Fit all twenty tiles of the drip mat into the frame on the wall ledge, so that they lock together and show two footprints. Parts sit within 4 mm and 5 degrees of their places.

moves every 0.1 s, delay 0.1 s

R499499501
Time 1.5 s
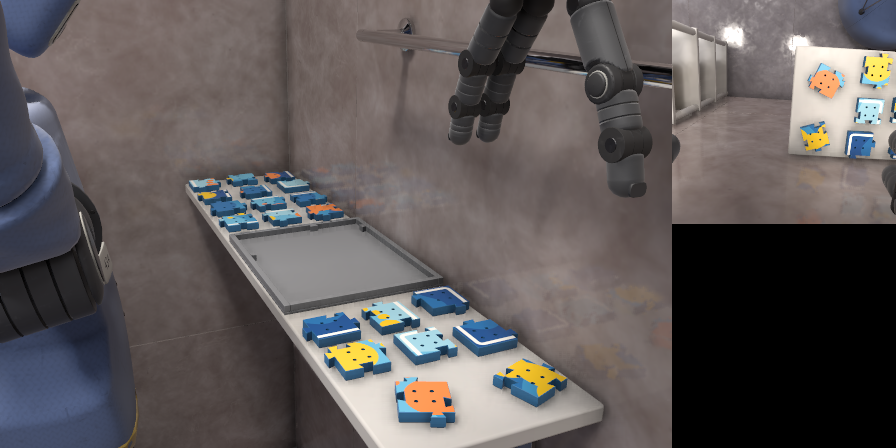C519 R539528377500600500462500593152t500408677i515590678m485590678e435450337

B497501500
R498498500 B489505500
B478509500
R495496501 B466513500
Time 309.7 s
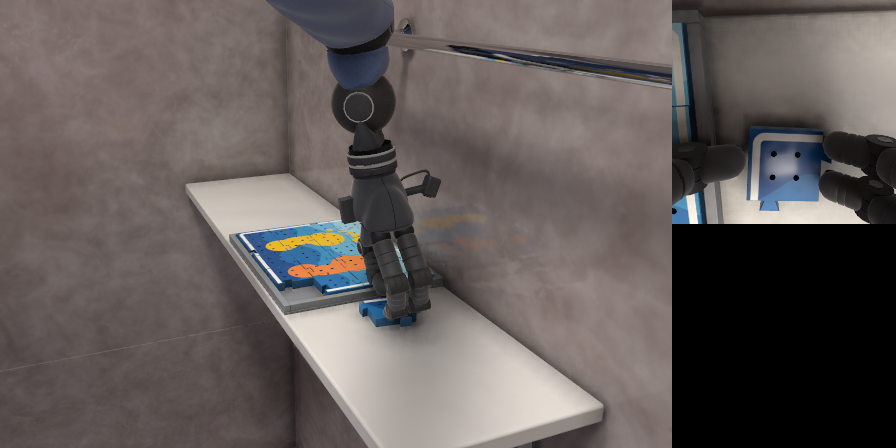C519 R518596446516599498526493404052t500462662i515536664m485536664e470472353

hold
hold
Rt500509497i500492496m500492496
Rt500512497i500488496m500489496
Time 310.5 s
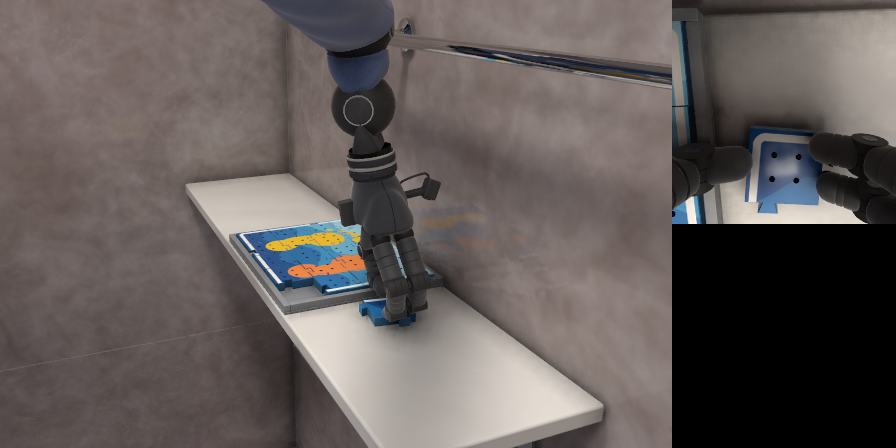C519 R518597446516599498526494404040t500467661i515525660m485534662e470472353

Ri500503499
Rt500502498i500499500m500497498
Rt500503497m500496498
Ri500497500
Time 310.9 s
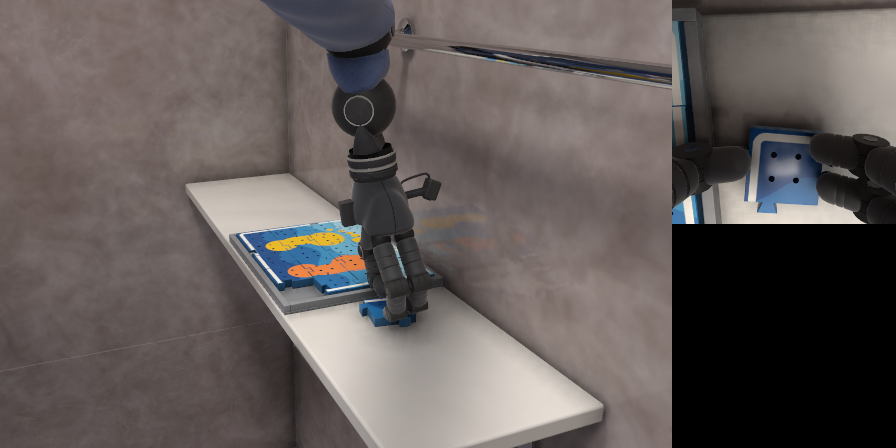C519 R518597445516599499526494404041t500466660i515526659m485534661e469472353

R498499500t500505498i500496499m500493498
R498498500i500496499
R499497500t500506498m500491497
Rt500507498i500497499
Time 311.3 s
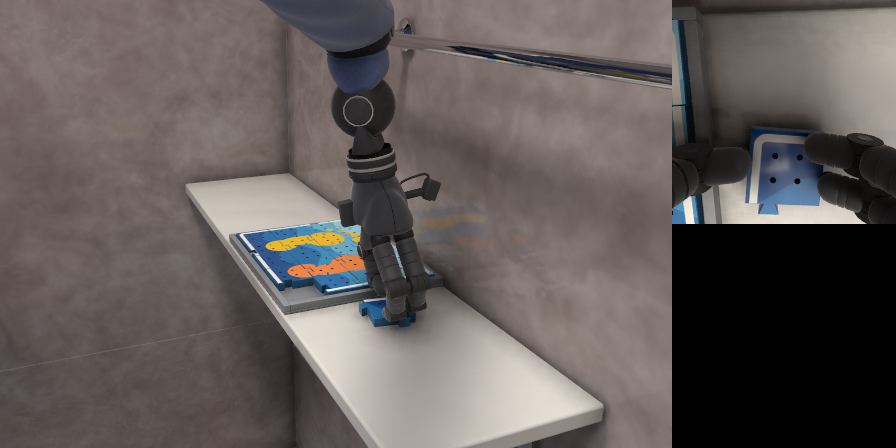C519 R518597445516599498526494404039t500466658i515522659m485535661e469472353

R499496501
R499495501t500508498i500498500m500489497
R499493501
R499491500t500509497i500498500m500487496
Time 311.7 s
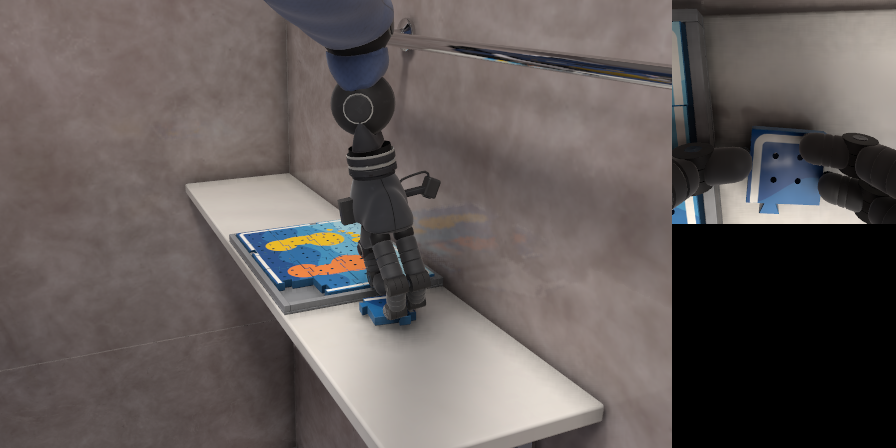C519 R518596446516599498526493404037t500467659i515519658m485535661e469472353

R499490500
R499489501t500510496i500497499m500485495
R499491501
hold
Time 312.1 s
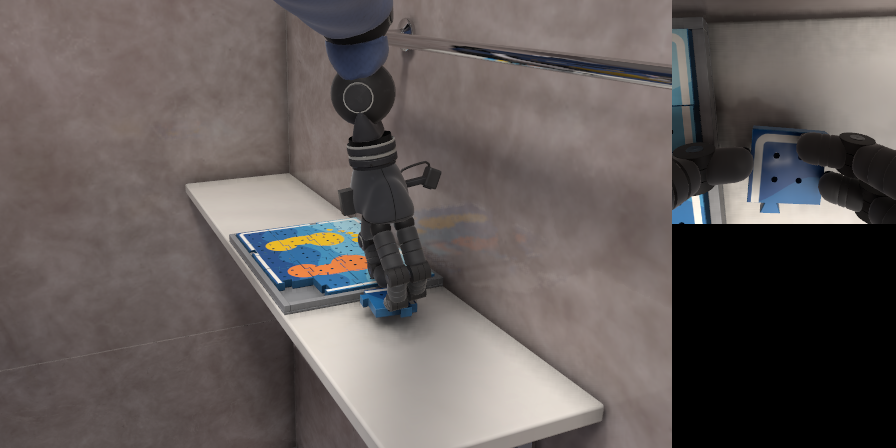C519 R518593445517599498526494404036t500468659i515517658m485536662e469470352

hold
hold
R499493500500502500500
R497489501500505500500
R493489502500514500500
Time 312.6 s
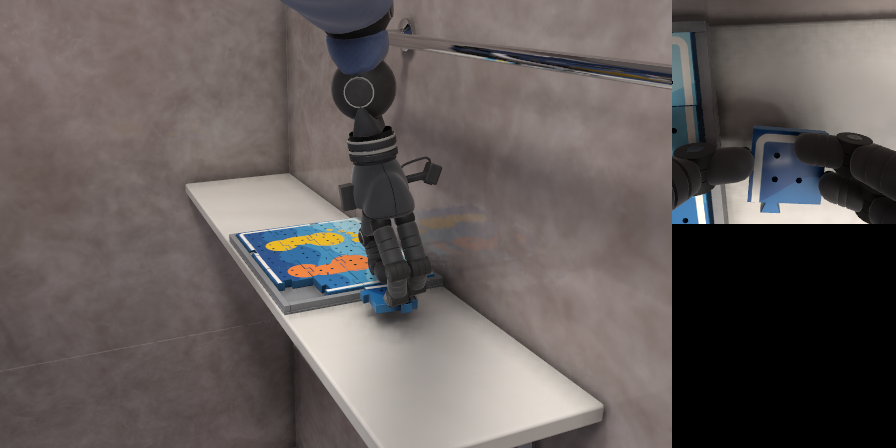C519 R518591445516599498525494403035t500468659i515516657m485536662e469470352

R489493504499524501500e505497512
R487497506499532501500t500510496i500499500m500484494e507492520
R487498507499537500500e507486525
R486498506499539501500e506488522
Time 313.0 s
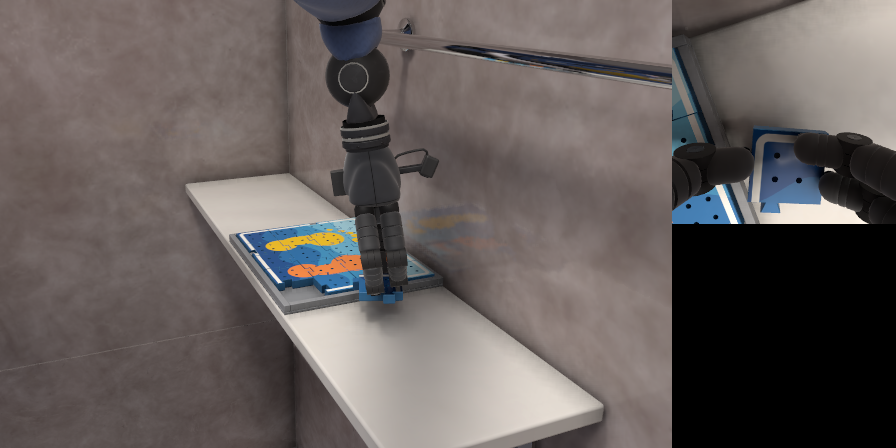C519 R515589447514599493493494400035t500468659i515516657m485536662e470467357

R485498506500539501500e505486524
R485498505500538501500e504489519
R485496505500538501500e503493514
R484498504500538501500e502492514
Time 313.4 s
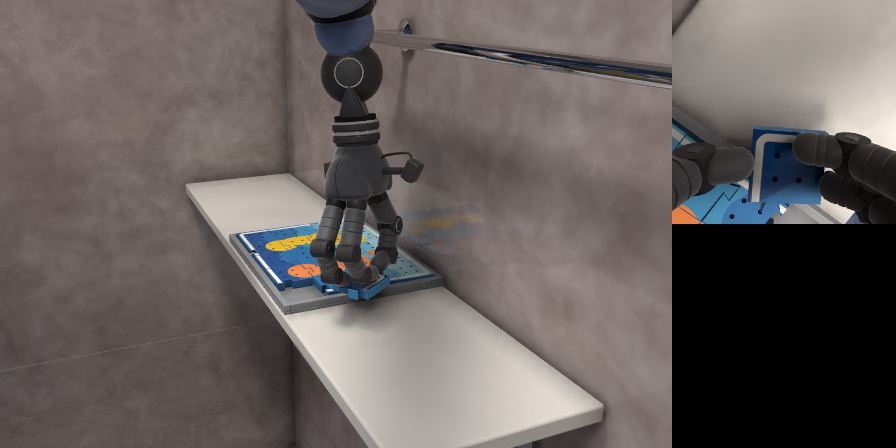C519 R509588449507599486440493420034t500468659i515515657m485536662e472460366

R485498505500538501500e502495511
R485497506500539501500e503505505
R485498506500539501500e503512498
R485499505500539501500e502513494
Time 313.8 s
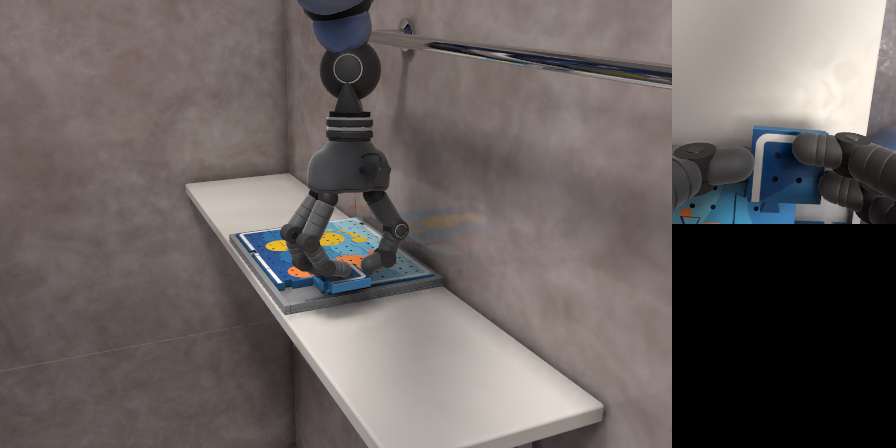C519 R502588451498599485407492465034t500468659i515515657m485536662e473459370

R485499505501538501500e501513492
R485499504501538500500e497500492
R485497504501538500500e496498491
R485496504501538500500e496505485
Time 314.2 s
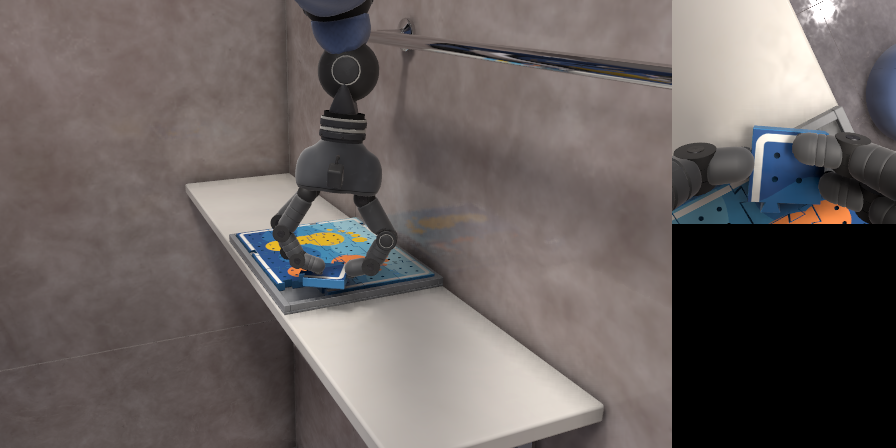C519 R496588453490599490403492521034t500468659i515515657m485536662e472461367

R484498502501539501500e496512480
R485499502501538501500e496515480
R486499502501537500500e495515479
R488500503501531500500e496514483
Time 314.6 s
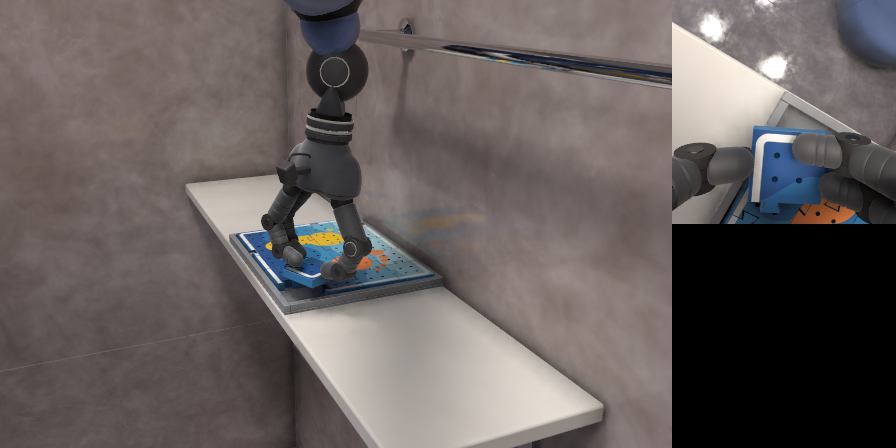C519 R490588454486599498429491570034t500468659i515515657m485536662e470464360

R489502504501524500500e497512487
R493506503500514500500
R496508501500506500500
hold
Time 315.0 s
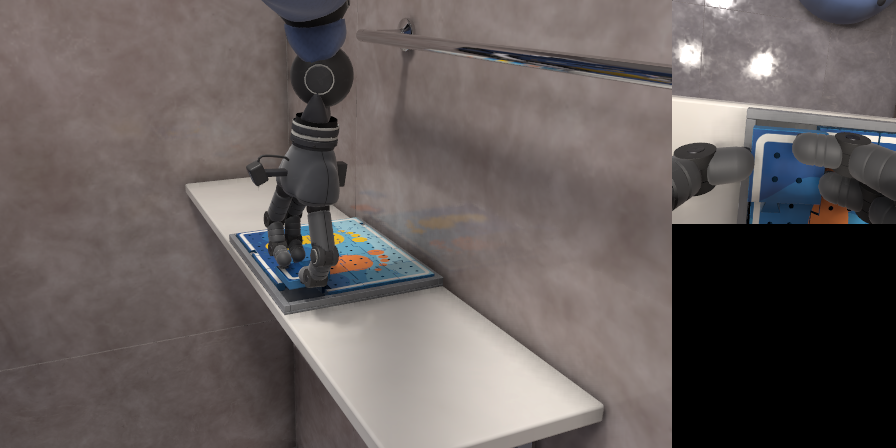C519 R486590455487599503459491591034t500468659i515515657m485536662e469468355

hold
hold
R498499501
hold
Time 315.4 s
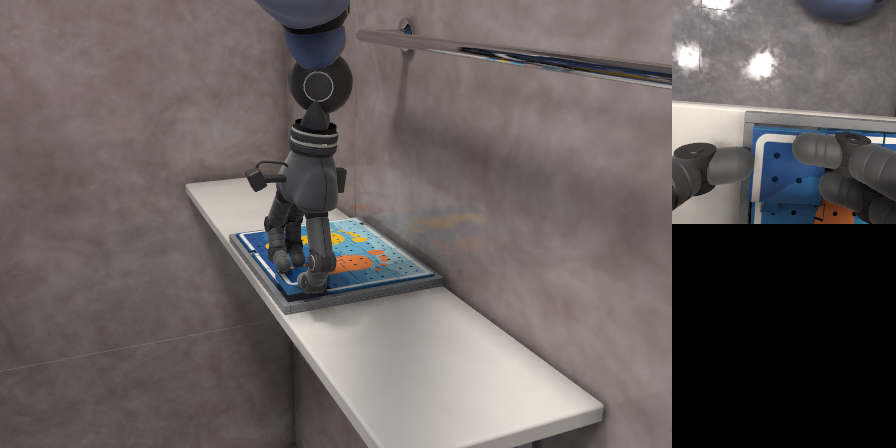C519 R486591455486599504460491591034t500468659i515515657m485536662e469469354

hold
hold
R500500502500499499500
R501502503
R500502502500499499500
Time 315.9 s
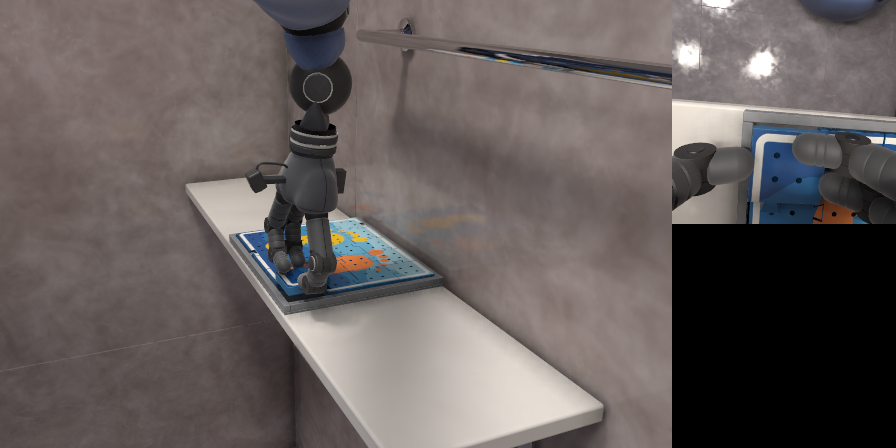C519 R486592456487599504459491591034t500468659i515515657m485536662e469469354

R499501501
R499502501
R499503501
R499504500
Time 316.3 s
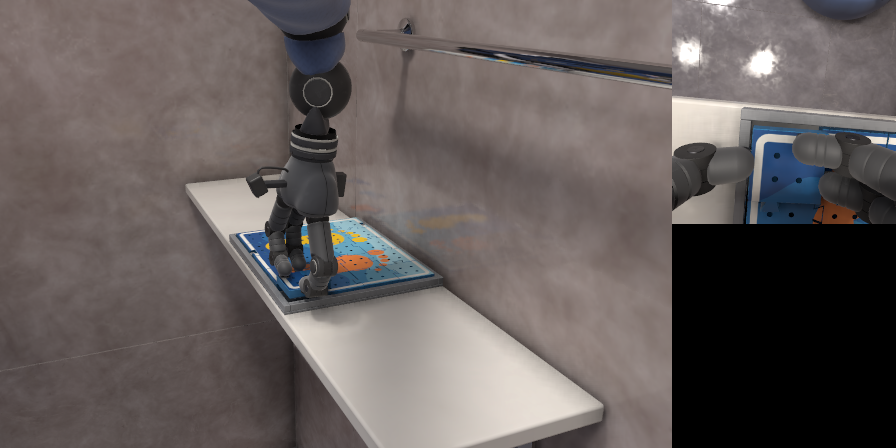C519 R487593456488599504459492591034t500468659i515515657m485536662e470470355

R499503500
R499501500t500509496m500483493
hold
hold
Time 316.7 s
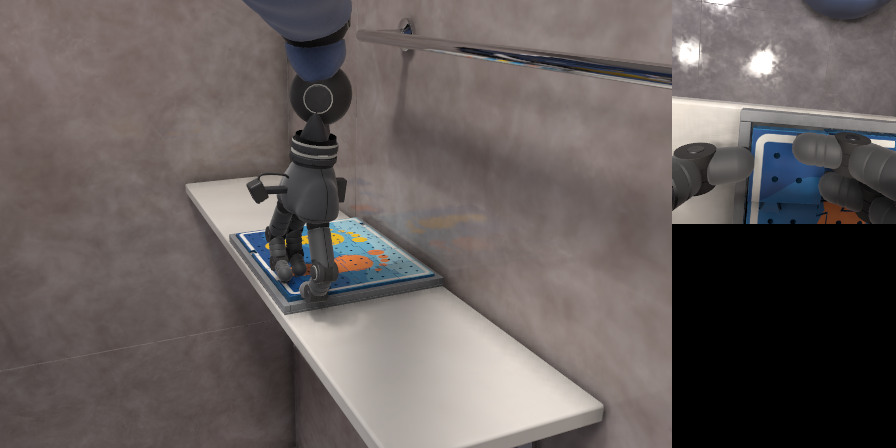C519 R487595456488599504459491591034t500468659i515515657m485536662e470471355

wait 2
R499498500
R500497500
hold
R499498500
hold
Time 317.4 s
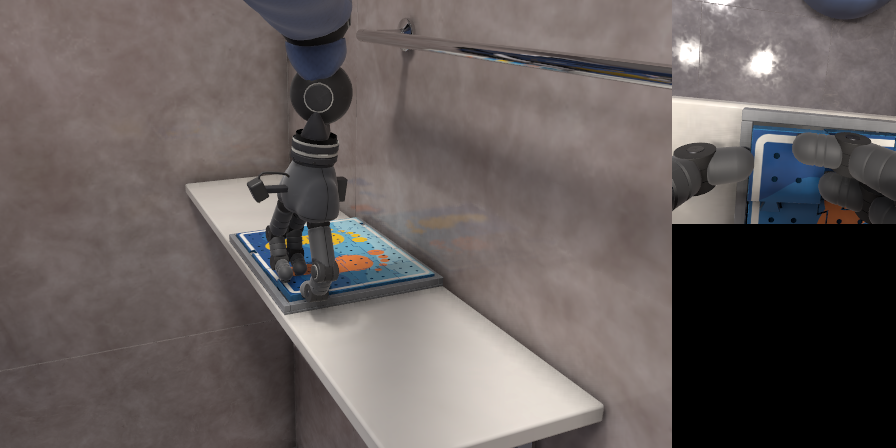C519 R487594456488599504459491591034t500468660i515515657m485536662e470471355

hold
hold
R499498501t500505498m500491497
R499497501t500501500m500499500
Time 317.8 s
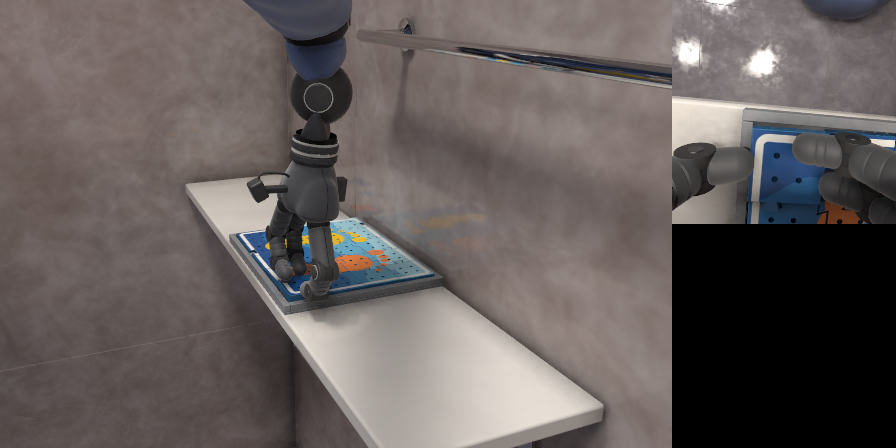C519 R487594456488599504459491591034t500468660i515515657m485536662e470471355

R499496501t500498500i500502500m500502503
R499495501t500497500i500503500m500503505
R499494501t500495500i500506500m500505507
R498493501t500493503i500519506m500504509
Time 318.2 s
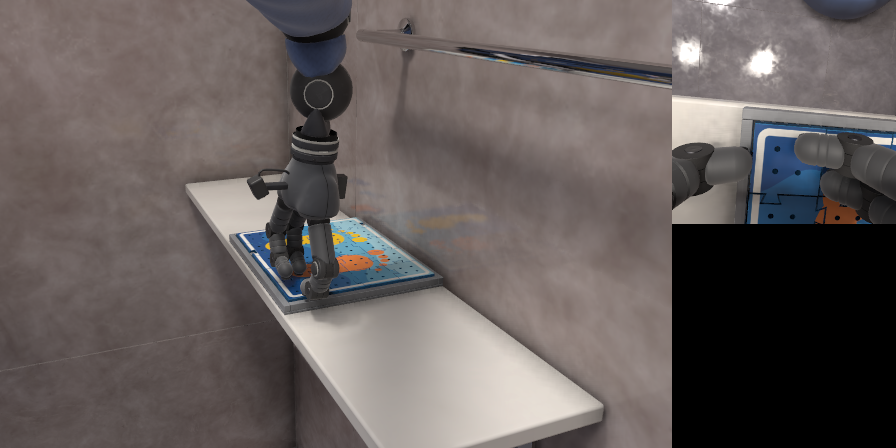C519 R487593456488599504459491591039t500466660i515517657m485538665e470470355

R498491500t500495503i500518506m500503505
R499491500t500498502i500515505m500499499
R500493500m500496494
R500495501m500495493
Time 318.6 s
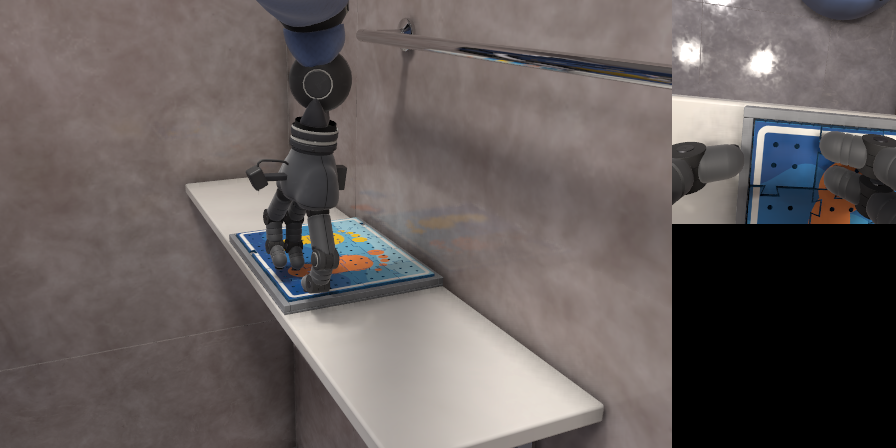C519 R487590456488599504459491591054t500461662i515535663m485541670e469469354

R499496501m500497495
hold
hold
hold
R499493500t500496508i500509514m500509513
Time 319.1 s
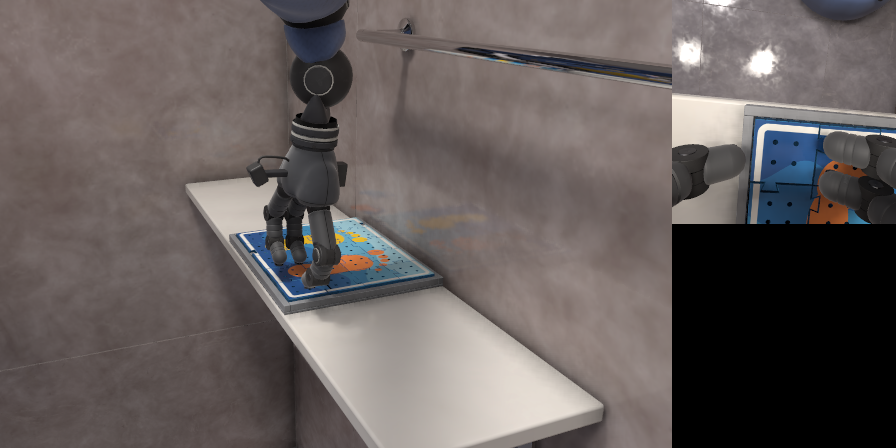C519 R487589456488599504459491591052t500461662i515536663m485537664e469469354

R498486501t500483514i500518515m500518514e498492499
R492475507500500499500t500478512i500519510m500518510e497486501
R485466514499500498500t500474507i500521503m500520503e498482506
R479462523499500496500t500474502i500526501m500525501e500480514
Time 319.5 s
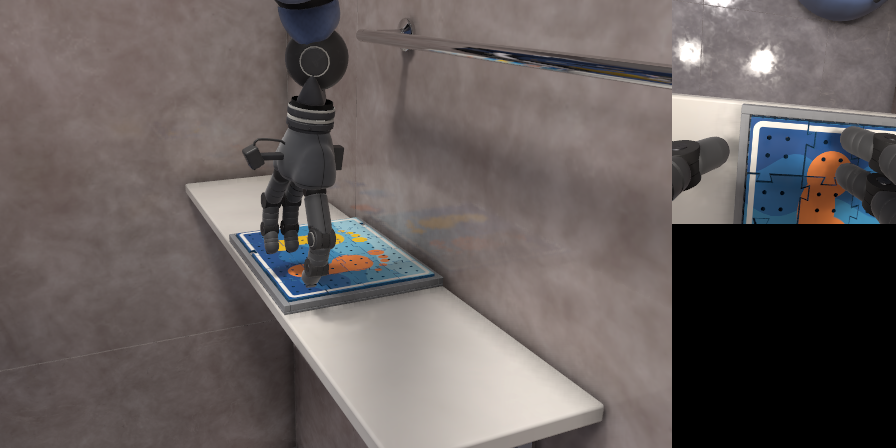C519 R485582458489599504459492591088t500443675i515554677m485554677e468465354

R475461531498500495500t500471501i500531501m500531501e503477523
R473463534498500495500t500478500i500519501m500520501e503475528
R474465534499500496500i500510500e501473530
R478469528499500497500t500494499i500506499m500506499e496465528
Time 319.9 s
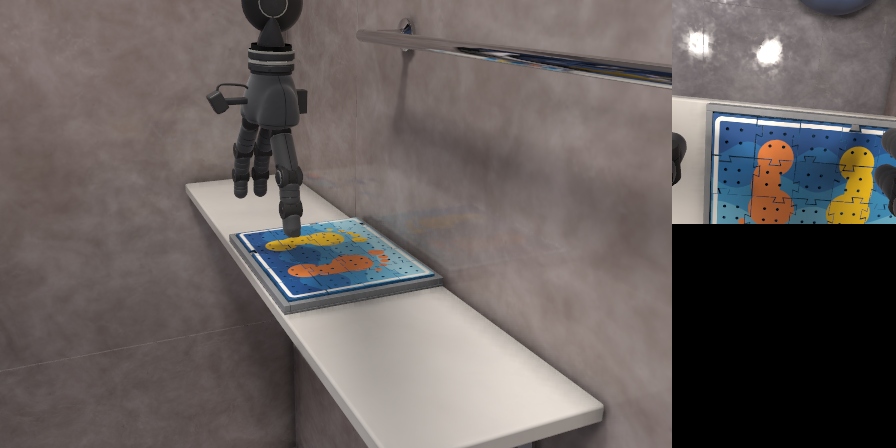C519 R475567470496600502458497591151t500411677i515585679m485585679e469454364

R482475522499500497500e494466525
R487482515t500499500e495479516
R492489509500500499500i500501500m500502500e498492507
R497495504e500500502
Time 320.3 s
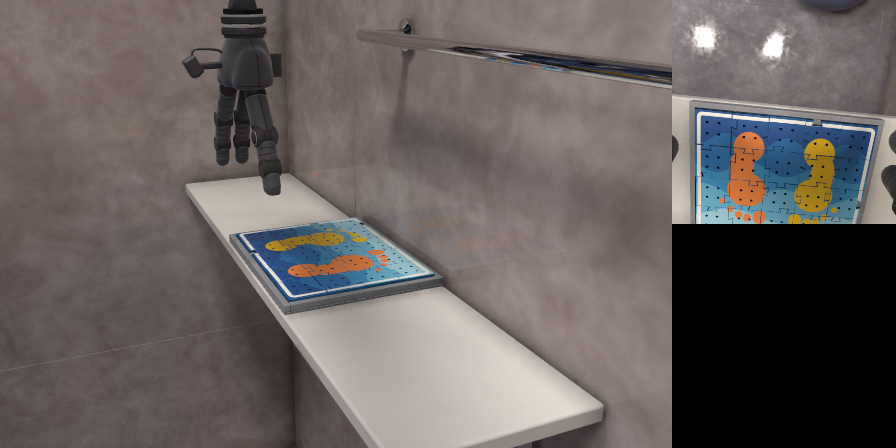C519 R469557479500600500459500591152t500407677i515590678m485590678e467441374

hold
hold
hold
hold
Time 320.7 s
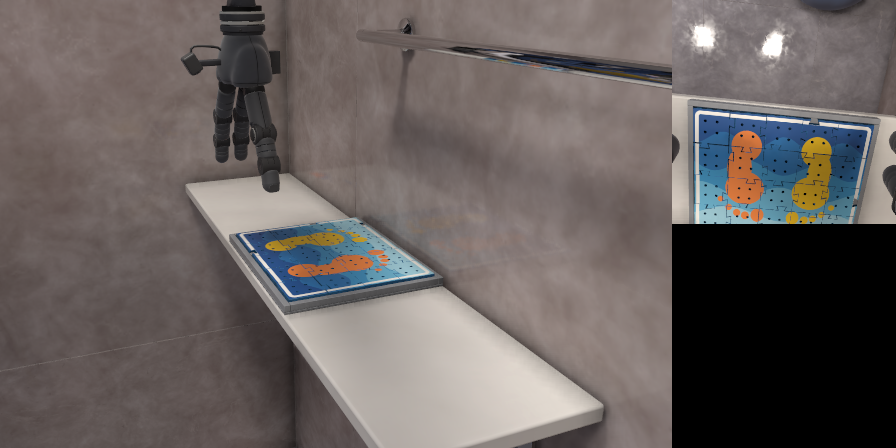C519 R469557479500600500458500591152t500408677i515590678m485591678e467440375

hold
hold
hold
hold
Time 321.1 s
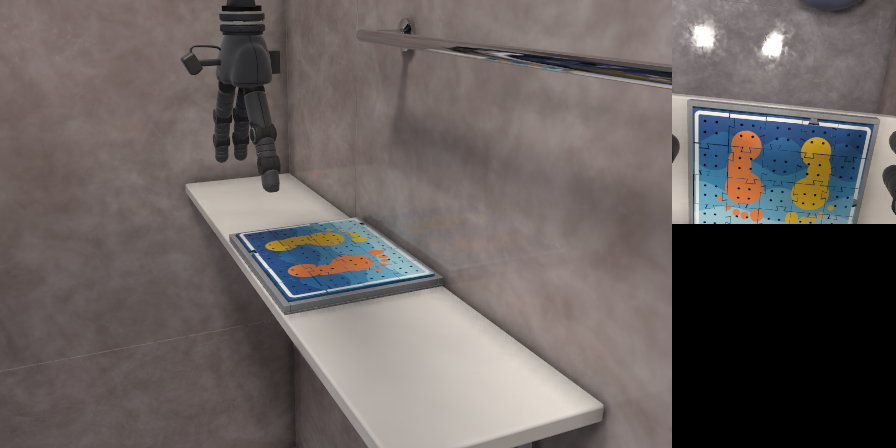C519 R469557479500600500458500591152t500408677i515590678m485591678e467440375

hold
hold
hold
hold
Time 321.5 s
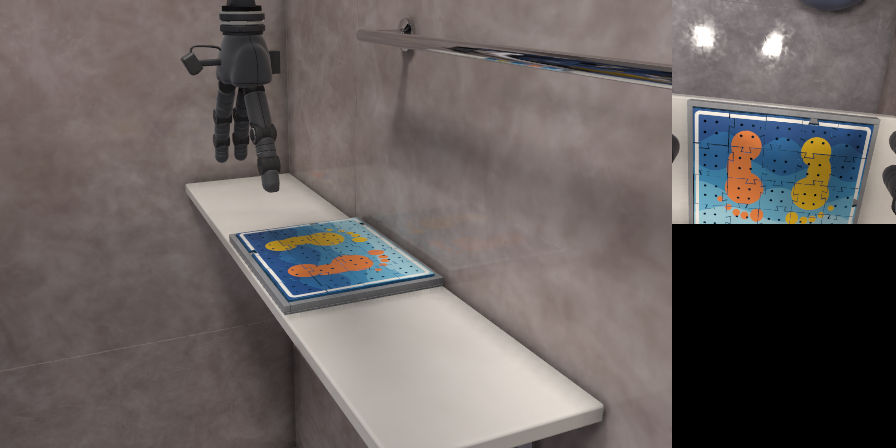C519 R469557479500600500458500591152t500408677i515590678m485591678e467440375

done
